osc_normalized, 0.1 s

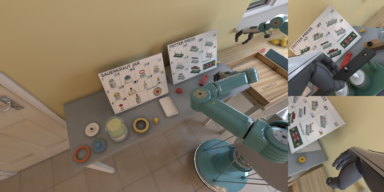R 667 -356 183, 10 -3 -99, 89 45 8, 34, tips 15 22 124, 21 71 126, 4 72 125. L 453 15 127, 3 0 -100, -100 2 -3, 24, tips 14 -25 124, 21 -64 125, 5 -64 125. Base. Camera 157 680 846, 50 -21 -84, -43 -90 -4

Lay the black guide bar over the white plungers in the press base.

[0.000, 0.000, 0.000, 0.000, 0.000, 0.000, 0.29, 0.000, 0.000, 0.000, 0.000, 0.000, 0.000, 0.000, 0.000, 0.000, 0.000, 0.000, -0.029, 0.000, 0.000, 0.000, 0.81, 0.000, 0.000, 0.000, 0.000, 0.000, 0.000, 0.000, 0.000, 0.000, 0.000, 0.000, 0.000]
